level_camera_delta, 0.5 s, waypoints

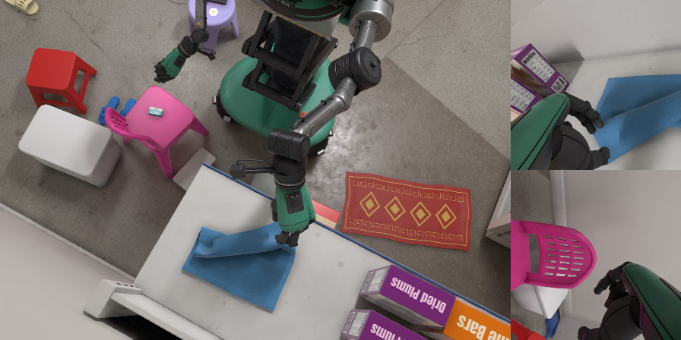R -333 1612 854, -77 61 17, -22 1 -98, 34, tips 15 13 125, 15 80 126, 7 43 74, -10 40 66, -21 39 60. L 70 1004 164, -12 99 -10, -29 6 95, 26, tips 15 -26 124, 24 -68 125, 6 -67 125, -10 -40 66, -22 -39 59. Camera 2189, 2 96 28, 100 -2 0

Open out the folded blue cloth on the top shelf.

R500500500500500500501i500501500m500500500r500500500l500500500 L505510499501499499501t500501500i500500500m500500500r500500500l500499500
